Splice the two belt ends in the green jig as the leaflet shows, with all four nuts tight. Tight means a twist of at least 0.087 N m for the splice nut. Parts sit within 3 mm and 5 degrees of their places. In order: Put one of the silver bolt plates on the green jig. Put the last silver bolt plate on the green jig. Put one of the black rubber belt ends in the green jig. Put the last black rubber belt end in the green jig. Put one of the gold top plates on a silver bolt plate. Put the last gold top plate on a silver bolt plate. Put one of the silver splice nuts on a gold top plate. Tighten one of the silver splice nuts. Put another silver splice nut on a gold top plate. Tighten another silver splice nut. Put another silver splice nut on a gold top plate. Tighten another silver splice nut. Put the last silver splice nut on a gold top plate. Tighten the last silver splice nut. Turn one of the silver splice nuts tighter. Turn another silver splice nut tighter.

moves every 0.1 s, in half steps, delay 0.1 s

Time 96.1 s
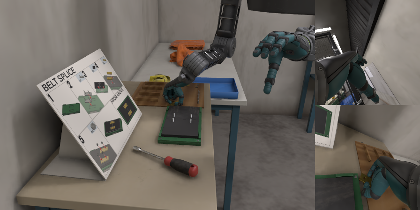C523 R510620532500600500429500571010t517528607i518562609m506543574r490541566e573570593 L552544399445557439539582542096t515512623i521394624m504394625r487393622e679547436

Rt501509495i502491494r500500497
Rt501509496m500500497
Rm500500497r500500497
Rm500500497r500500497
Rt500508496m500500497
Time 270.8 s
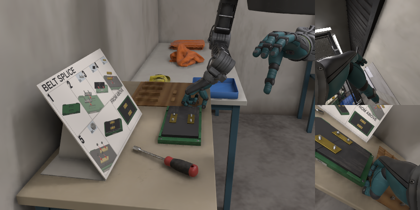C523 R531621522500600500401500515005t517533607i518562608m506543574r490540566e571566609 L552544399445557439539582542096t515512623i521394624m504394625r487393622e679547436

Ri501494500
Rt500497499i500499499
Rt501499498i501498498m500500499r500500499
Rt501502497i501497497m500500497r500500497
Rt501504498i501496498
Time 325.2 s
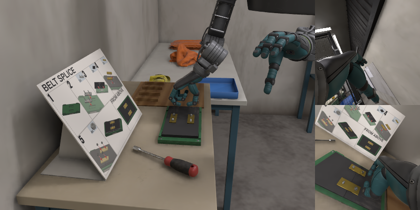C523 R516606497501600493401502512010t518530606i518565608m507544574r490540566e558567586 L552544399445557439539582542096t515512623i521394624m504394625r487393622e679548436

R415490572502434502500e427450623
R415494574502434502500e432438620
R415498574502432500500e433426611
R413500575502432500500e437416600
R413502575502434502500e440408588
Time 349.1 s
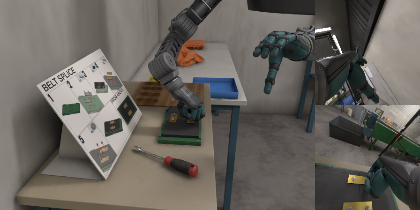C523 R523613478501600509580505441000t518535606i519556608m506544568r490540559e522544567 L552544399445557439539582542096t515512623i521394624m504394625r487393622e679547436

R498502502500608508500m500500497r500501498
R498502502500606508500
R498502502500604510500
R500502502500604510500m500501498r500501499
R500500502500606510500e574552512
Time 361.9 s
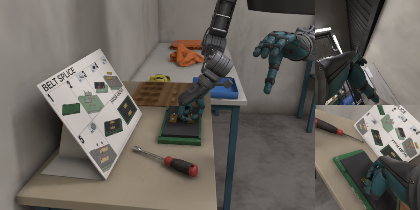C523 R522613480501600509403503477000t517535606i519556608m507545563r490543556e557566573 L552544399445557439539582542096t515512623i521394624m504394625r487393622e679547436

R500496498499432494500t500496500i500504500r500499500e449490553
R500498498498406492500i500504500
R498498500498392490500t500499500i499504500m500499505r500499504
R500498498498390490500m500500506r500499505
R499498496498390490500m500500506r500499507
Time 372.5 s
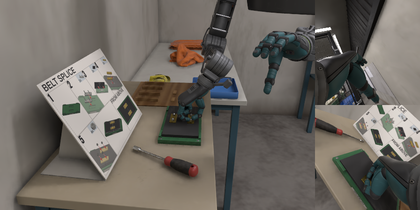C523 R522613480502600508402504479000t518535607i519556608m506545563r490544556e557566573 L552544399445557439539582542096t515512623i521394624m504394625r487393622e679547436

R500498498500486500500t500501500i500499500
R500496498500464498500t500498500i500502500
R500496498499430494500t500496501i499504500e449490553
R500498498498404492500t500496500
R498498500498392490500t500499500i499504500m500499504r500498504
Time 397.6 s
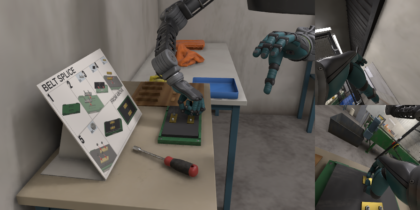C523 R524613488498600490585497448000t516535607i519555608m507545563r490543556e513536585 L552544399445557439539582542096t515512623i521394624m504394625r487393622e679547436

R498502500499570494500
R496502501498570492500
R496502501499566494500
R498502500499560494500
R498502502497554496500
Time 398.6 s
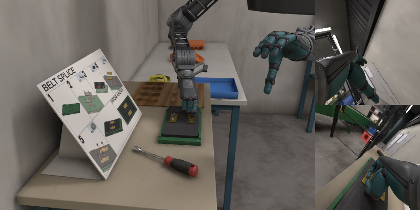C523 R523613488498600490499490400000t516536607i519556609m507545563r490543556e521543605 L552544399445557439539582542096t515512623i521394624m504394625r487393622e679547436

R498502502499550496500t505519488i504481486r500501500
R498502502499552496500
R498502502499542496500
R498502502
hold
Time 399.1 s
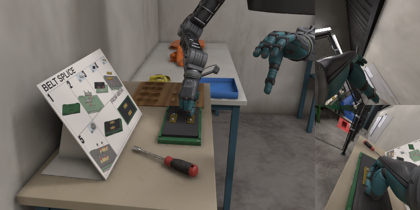C523 R523613489498600491462491408000t516535607i519556609m507545563r490543556e534554607 L552544399445557439539582542096t515512623i521394624m504394625r487393622e679547436

hold
R498502502500516498500
R498502502500530498500
R498502502499540496500
R499502504499540496500
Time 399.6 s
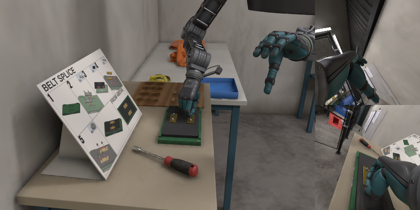C523 R523613489498600490449491415000t516535607i519556609m507545563r490543556e538556606 L552544399445557439539582542096t515512623i521394624m504394625r487393622e679548436

R499502504499540496500
R499502504502536498500
R501502504502524498500t506520487
hold
hold
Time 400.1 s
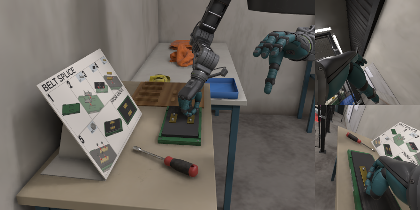C523 R523613490498600491427493432000t516535607i519556609m507545563r490543556e547562603 L552544399445557439539582542096t515512623i521394624m504394625r487393622e679548436

hold
R500500502
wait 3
Rt505517489i503484488
Rt502508496i501493496
R500502502t500499500i500501500
Rt500497500i500503500
Rt500495500i500505500
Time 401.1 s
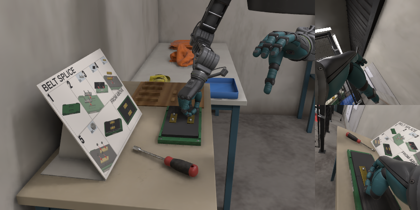C523 R523613490498600491427493432000t516535607i519556609m507545563r490543556e548562603 L552544399445557439539582542096t515512623i521394624m504394625r487393622e679548436

Rt500497500i499506500m500500501r500499501
Rt501499500i499504500m500499505r500498505
Rm500500506r500497506
Rt501501500i500500499m500500506r500498507
Rm500500505r500499505
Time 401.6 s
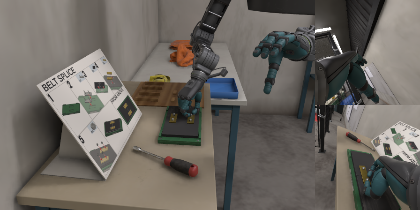C523 R523613490499600491427493432006t517532607i518562609m507544567r490541560e548562603 L552544399445557439539582542096t515512623i521394624m504394625r487393622e679548436

R500498500m500499505r500500504
hold
hold
hold
R500492500t501499500
R500484500500498500500
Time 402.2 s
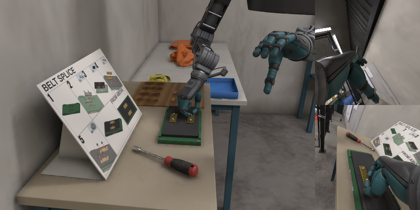C523 R523613490499600491427493432005t517533607i518562608m507544574r490540566e548562603 L552544399445557439539582542096t515512623i521394624m504394625r487393622e679548436

R494478501500488502500t500499500
R488478502500476502500
R480482502501460504500
R474488501501446504500
R470498502501434506500
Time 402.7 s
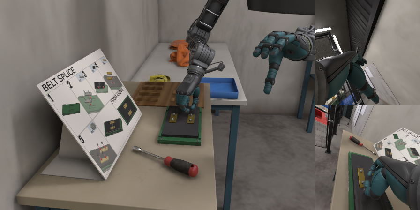C523 R521608490498600491439492422006t517532607i518562608m507544574r490540566e542559605 L552544399445557439539582542096t515512623i521394624m504394625r487393622e679548436

R466500505501430506500
R466502505501428506500e411426504
R464502505501430504500
R464504503501432504500
R468506502499436504500
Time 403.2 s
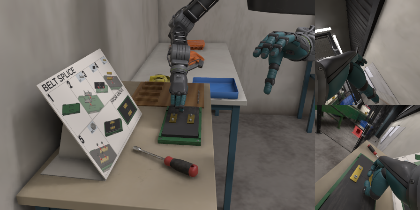C523 R513608490497600491493491401006t517532607i518562608m507544574r490540566e521543607 L552544399445557439539582542096t515512623i521394624m504394625r487393622e679548436

R474512501498448502500
R482518502498462502500
R492520500500478500500
R498516498
R500510500500498500500
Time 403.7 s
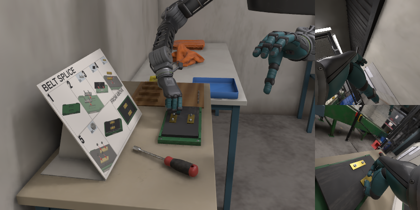C523 R508611491497599490532491406006t517532607i518562608m507544574r490540566e514537601 L552544399445557439539582542096t515512623i521394624m504394625r487393622e679548436

hold
hold
hold
R498502500t500505500i500495500
R496502501
Ri500495500
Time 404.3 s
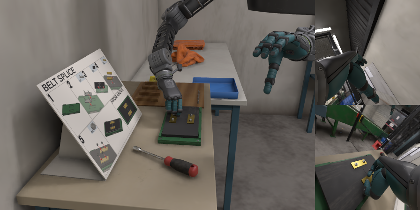C523 R508613491498599490534491406006t517532607i518562608m507544574r490540566e515537601 L552544399445557439539582542096t515512623i521394624m504394625r487393622e679548436

Rt500498500i501495500
R500500498500502500500i501495500
Rt501502498i501497498
R500502502t501511494i501491493m500500497r500500497
Rt502518489i503486488
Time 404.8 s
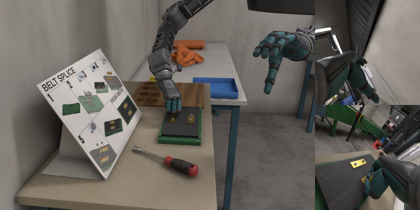C523 R507613490498599490533491406001t517533607i519555608m507544574r490540566e515537600 L552544399445557439539582542096t515512623i521394624m504394625r487393622e679548436

Rt502519489i504483488m500500497r500500497
Rt502520488i504481487m500500497r500500497
Rm500500497
Rm500500497r500500497
Ri504481486m500500497r500501497
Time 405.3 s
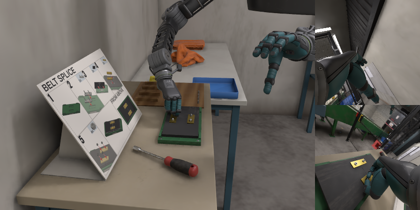C523 R507613491498599490533491406000t518535607i519556608m507544570r490540562e515537601 L552544399445557439539582542096t515512623i521394624m504394625r487393622e679548436

hold
Rm500500497r500501497
hold
hold
R500502500500508498500m500501498r500501499
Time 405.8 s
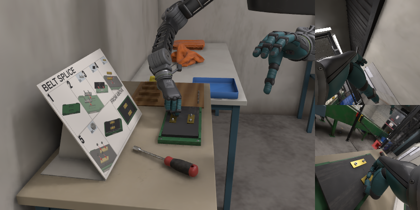C523 R507613491498599490533491406000t518535607i519556608m507544565r490542557e515537601 L552544399445557439539582542096t515512623i521394624m504394625r487393622e679548436

R500502500500520498500
R500502502500534498500
R500502502499544496500
R500502500499550496500
R500502500499552496500
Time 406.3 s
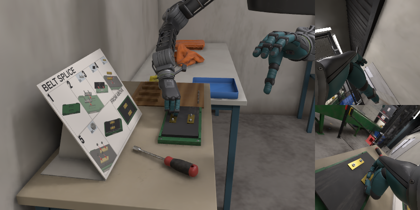C523 R507613491498599490517491402000t516535607i519556608m507545563r490543556e516538604 L552544399445557439539582542096t515512623i521394624m504394625r487393622e679548436

R500502500499550496500
R500502500499550496500
R500502500499550496500
R500502500499552496500
R500502500499552496500
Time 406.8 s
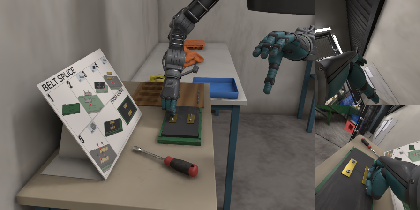C523 R507613491498600491470491405000t514535606i519555608m507545563r490543556e525547607 L552544399445557439539582542096t515512623i521394624m504394625r487393622e679548436

R500502500499548496500t507520488
R500502500500532498500
hold
R500502500500504500500
hold
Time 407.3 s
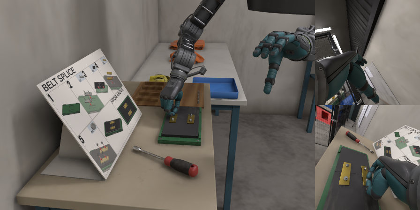C523 R507613492498600491442492419000t513535607i519555608m507545563r490543556e534554606 L552544399445557439539582542096t515512623i521394624m504394625r487393622e679548436

hold
R500502500500522498500
R500502500499542496500
R502502500499552496500
R502502500499554496500t509520487i504482487
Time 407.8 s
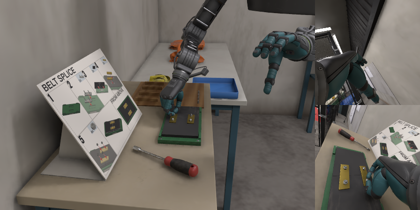C523 R507613492499600491429493430000t513535607i519555608m507545563r490543556e538557604 L552544399445557439539582542096t515512623i521394624m504394625r487393622e679548436

R502502502499554496500
R502502502499554496500
R500502502499554496500
R502502500499552496500e534518456
R502502500500534498500
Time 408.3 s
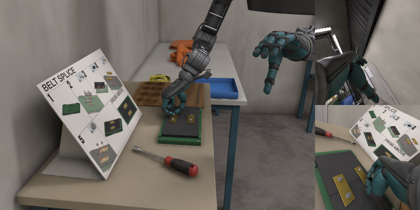C523 R507613493499600491407496464000t514535607i519555608m507545563r490543556e550564596 L552544399445557439539582542096t515512623i521394624m504394625r487393622e679548436

hold
hold
Rt507516491i503486491
Rt502506497i501495497
Rt500499500i500501500
Rt500496500i500503500
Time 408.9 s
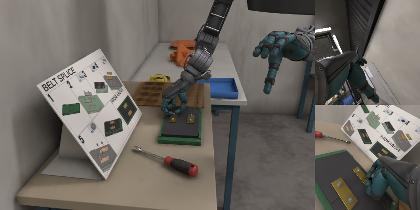C523 R507613493498600491402497478000t514535607i519555608m507545563r490543556e552566592 L552544399445557439539582542096t515512623i521394624m504394625r487393622e679548436

Rt500495500i499505500
Rt500497500i499506500m500500502r500499502
Rt502500500m500499506r500499505
Ri500502500m500498507r500499505
Rt502501500m500499507r500499506
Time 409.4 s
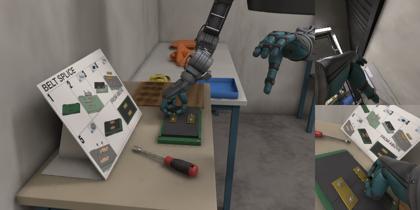C523 R508614493498600491402497479007t515531607i518561608m507544565r490542558e552566592 L552544399445557439539582542096t515512623i521394624m504394625r487393622e679548436

Rm499500505r500499505
R498498500t501501500m499501504r500499504
Rm500500502
hold
Rm500500501
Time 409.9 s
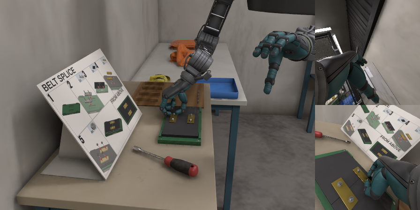C523 R507613493498600491402497479005t517533607i518562608m506543574r490540565e552566592 L552544399445557439539582542096t515512623i521394624m504394625r487393622e679548436

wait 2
R500492500t501499500
R502484500500498500500r500500501
R502478498502488500500t500499500
R499476496502474500500
R498482490502456500500
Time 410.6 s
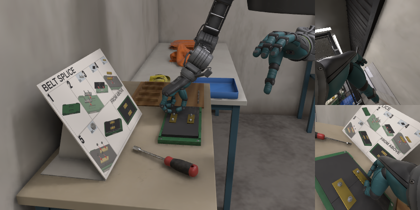C523 R508610492499600492404497474006t518532607i518562608m506543574r490540566e552565593 L552544399445557439539582542096t515512623i521394624m504394625r487393622e679548436

R498490488504442499500
R499498486504432499500
R499498486504428499500
R497502486504426497500
R497502486504426497500e428452508
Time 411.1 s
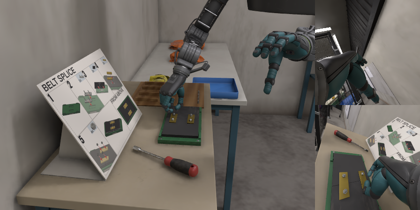C523 R507608489502600496431498428006t517532607i518562608m506543574r490540566e540559599 L552544399445557439539582542096t515512623i521394624m504394625r487393622e679548436

R497502486504426497500
R497500486504426499500
R499502484504426497500
R499502484504424497500
R497500484504424497500
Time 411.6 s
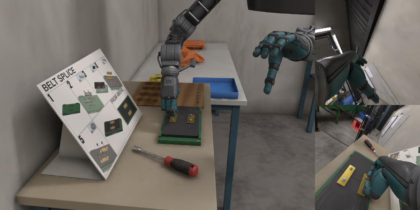C523 R507609485504600502488502401006t517532607i518562608m506543574r490540566e524548597 L552544399445557439539582542096t515512623i521394624m504394625r487393622e679547436

R496500482504426497500
R496502482504428499500
R499506484504432499500
R498510488502446500500
R498518490502460500500
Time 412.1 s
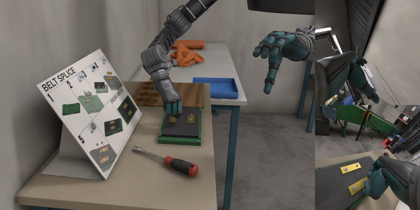C523 R507609481502600507547505412006t517532607i518562608m506543574r490540566e517542583 L552544399445557439539582542096t515512623i521394624m504394625r487393622e679548436

R499520496502478500500
R500518498500490500500
R500510500
hold
R500500500
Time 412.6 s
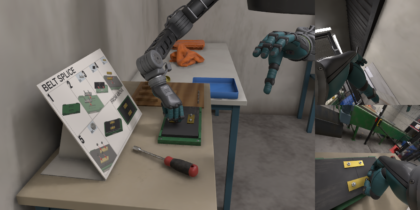C523 R507613480501600507559505420006t517532607i518562608m506543574r490540566e518542576 L552544399445557439539582542096t515512623i521394624m504394625r487393622e679547436

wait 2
R500502502t500505500i500494500
R501502504
Ri501494500
Rt500497500i501494500
Rt501500498i501496497r500500499
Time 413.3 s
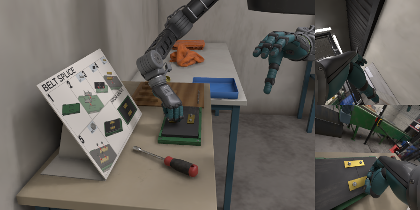C523 R506614481501600507559506420000t517536607i518557609m506543574r490540566e518542577 L552544399445557439539582542096t515512623i521394624m504394625r487393622e679547436

R500502500502500500500t501509494i502490492m500500497r500500497
Rt501508496i501493495
Rt501509496i502491495m500500497r500500497
Ri502490495m500500497r500500497
Rt501510495i502489494m500500497
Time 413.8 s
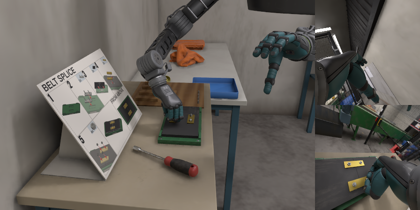C523 R507614481501600508559506420000t517535606i519555608m506544571r490540563e518542576 L552544399445557439539582542096t515512623i521394624m504394625r487393622e679547436

Rt501511495m500500497r500501498
hold
Rt502512494i502488493m500500498r500501498
Rt502513493i502487492
hold
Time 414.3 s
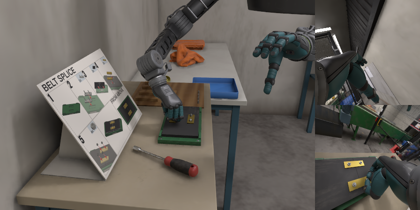C523 R507613481501600508559506420000t517535606i519555608m506544567r490541560e518542576 L552544399445557439539582542096t515512623i521394624m504394625r487393622e679547436

Rt502514492i502486491m500501499
hold
R500502502500514500500t503515491i502485490m500501499r500501499
R498502502500538502500
R498502502501556506500t503517490m500500499r500501499
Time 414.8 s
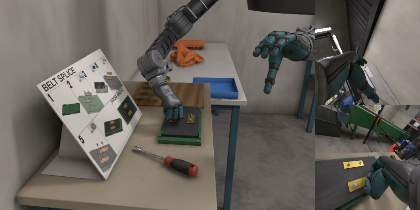C523 R507613481501600508554506416000t517535606i519555608m506545566r490542558e518542577 L552544399445557439539582542096t515512623i521394624m504394625r487393622e679547436

R498502502501562506500
R498502502499564506500t503518489i504483489m500500499r500500499
R498502502499566506500
R498502502499566506500t503519488i504483488m500500499r500500499
R500502502501564506500
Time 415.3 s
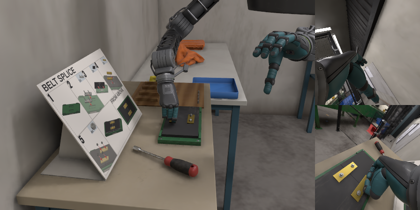C523 R506613481501600508503508400000t517535607i519555608m506545564r490543557e520545587 L552544399445557439539582542096t515512623i521394624m504394625r487393622e679547436

R500502502501564506500t503520487i504482487m500500499
R500502502501564506500
R500500502501562506500
R500500502501556504500
R500500502501552504500
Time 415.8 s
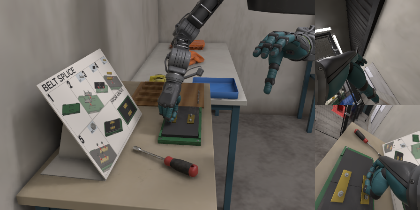C523 R506613481501600508451508413000t517535607i519555608m506545563r490543557e527552589 L552544399445557439539582542096t515512623i521394624m504394625r487393622e679547436

R501502504501550506500
R500500502501550506500
R500500502501550504500
R500502502501552504500
R502502502501552506500e526514466
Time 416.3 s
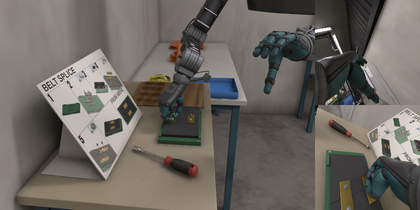C523 R506613482502600508421506439000t516535607i519555608m506545563r490543557e536558584 L552544399445557439539582542096t515512623i521394624m504394625r487393622e679547436

R502500502501550506500
R502500502501548504500
R502502502501540504500
hold
hold
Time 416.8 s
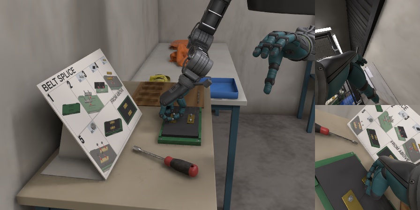C523 R506613482501600508402503478000t516535607i519555609m506545563r490543557e542561576 L552544399445557439539582542096t515512623i521394624m504394625r487393622e679548436

hold
R502500502t503511494i502490494
R500498502t499500500i500499500
R502498500500498498500t499498500i499502500
R502496498t499495501i497505500
R500498500500496500500t500495500i499505500
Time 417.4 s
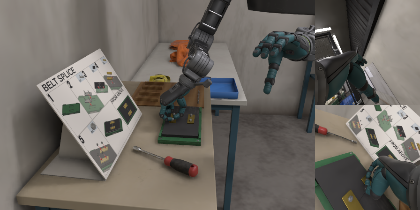C523 R506613482501600508403503478000t516535607i520556609m506545563r490543557e542561576 L552544399445557439539582542096t515512623i521394624m504394625r487393622e679548436

R498498500500494500500t501498500i499505500m500499503r500499503
R500500500500474498500t501501499i499503499m500500506r500499505
R500498498499444496500i499501499m500500506r500498506
R498500500499420494500t501501500m500500506r500499505
R498500498498410492500m500500502r500499504e442466557
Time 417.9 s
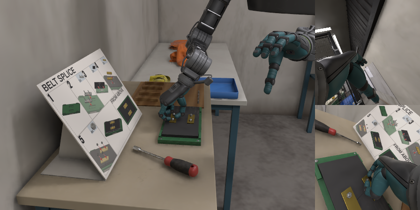C523 R506613482501600508409505460006t517532606i518562608m506544569r490541561e540560580 L552544399445557439539582542096t515512623i521394624m504394625r487393622e679548436

R500500498498408490500m500500502
R500500498498410490500m500500502
R500502498498410490500r500500501
R500502498498410492500m500500502
R498500498496428493500
